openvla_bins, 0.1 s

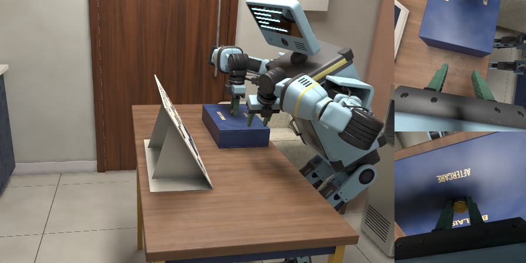R 156 -83 1647, -4 94 35, 18 35 -92, 27. L 217 -32 1417, -12 63 76, 98 -2 18, 50. Base. Camera 589, 4 -94 -35

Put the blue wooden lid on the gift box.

128 129 128 128 128 128 0 128 128 128 128 128 128 116 128 128 128
